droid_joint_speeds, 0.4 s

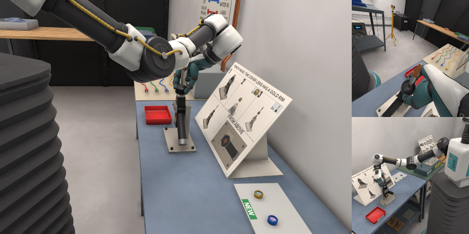R joints 40 32 65 70 -110 -52, 480 -355 209, -32 19 -93, 50 87 1, 35, tips 16 22 124, 24 71 125, 6 72 125, -10 42 56, -22 42 51. Torso joints 424. Base. Camera -329 -638 507, 84 31 -43, 37 -93 6

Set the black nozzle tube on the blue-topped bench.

[0.03, 0.02, 0.07, 0.05, -0.07, 0.07, 0.79, 0.000, 0.000, 0.000, 0.000, 0.000, 0.000, 0.000, 0.000, 0.000, 0.000, 0.000, 0.000, 0.000, 0.000, 0.000, 0.000, 0.000, 0.000, 0.000]
